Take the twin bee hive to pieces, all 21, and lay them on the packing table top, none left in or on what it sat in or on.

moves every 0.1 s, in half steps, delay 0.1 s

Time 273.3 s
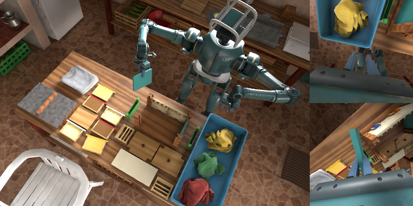C562 R498816467502596471560475424011e505786553 L637825411499600500413499549030e712768405

R425506516481528495500
R426508515481528495500
R429510513481530495500
R434514509481530495500
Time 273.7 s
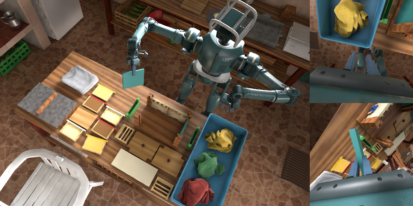C562 R482818471499591458542462418011e508788561 L637825411499600500413499549030e712767405

R442516506482528497500
R453522499482528495500
R460526498481528495500
R469532492481528495500
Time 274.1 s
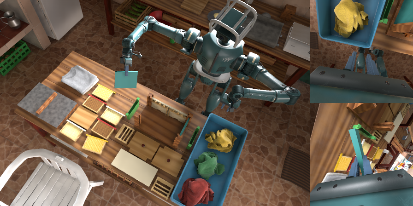C562 R471822472492584447523450417011e511789565 L637825411499600500413499549030e712767405

R476534489481528495500
R485538484481528495500
R490540481481528495500
R493544480481528495500e504510506 Le500500500
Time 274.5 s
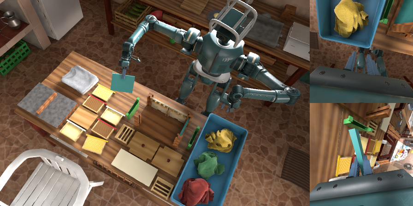C562 R466831468482576437502437423011e513790568 L637825411499600500413499549030e712767405

R491544479481530495500
R491542479481528495500
R492546482481528495500
R492546482481528495500
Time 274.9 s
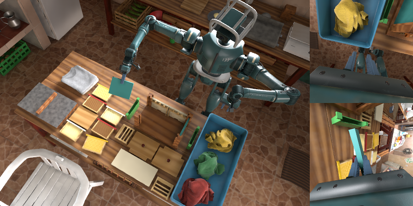C562 R464839465472569433487428432011e513791568 L637825411499600500413499549030e712767405

R493548480482528495500
R491560479485522494500
R493574478487518495500
R495582481493512497500
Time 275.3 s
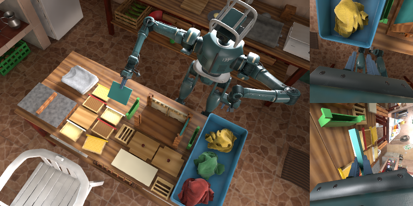C562 R462851460463562431473421445011e511791565 L637825411499600499413499549030e712767405

R498578482
R499568487
R498558489
R497544490
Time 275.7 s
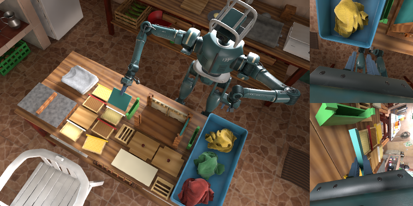C562 R462866457461560431471420447011e506793555 L637825411499600499413499549030e712767405

R498532493
R499518497
hold
hold
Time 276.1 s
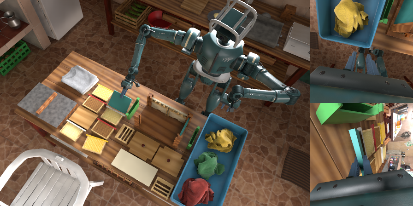C562 R462873456461561431470421447011e505796551 L637825411499600500413499549030e712767405

hold
hold
hold
hold
R498498499
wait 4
R501502498
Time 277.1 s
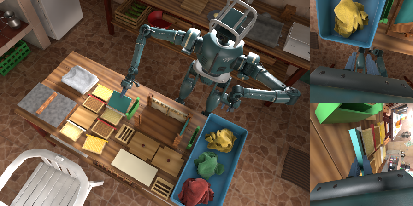C562 R461872456460560431470420447011e505796551 L637825411499600500413499549030e712767405

R501504498497498501500
R498506499
R497504501
R499502497
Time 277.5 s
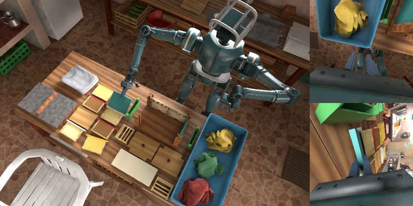C562 R461873455461560430471420448011e505798552 L637825411499600500413499549030e712767405

hold
R500502500
hold
hold
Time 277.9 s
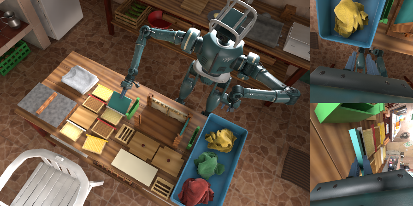C562 R461874455461560430471420448011e505799552 L637825411499600500413499549030e712767405

hold
R500500500500500500540
hold
hold
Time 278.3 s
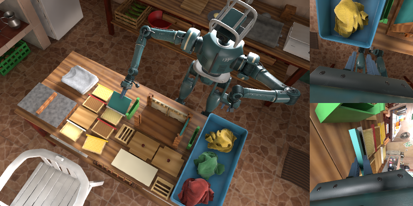C562 R461874455461560430471420448016e505799552 L637825411499600500413499549030e712767405

hold
hold
hold
hold
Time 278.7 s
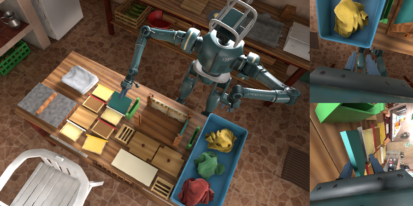C562 R461874455461560430471420448051e505799552 L637825411499600500413499549030e712767405

hold
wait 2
R501506503503502497500
R502514505506502496500
R504522506508500497500
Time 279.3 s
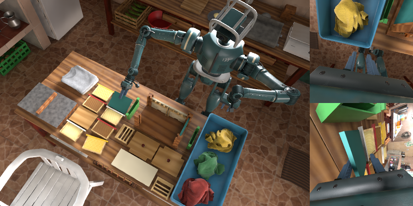C562 R461875456461561431470421447051e505799552 L637825411499600500413499549030e712767405

R506528507508500497500
R504528506508500495500
R504528506508500495500
R506520511508500497500
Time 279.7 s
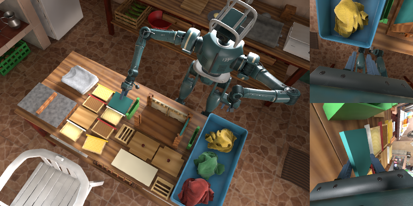C562 R462880457463566435467425442051e505799550 L637825411499600500413499549030e712767405

R511514521508500497500
R513506527
R513498527503500499500
R513478522503500499500
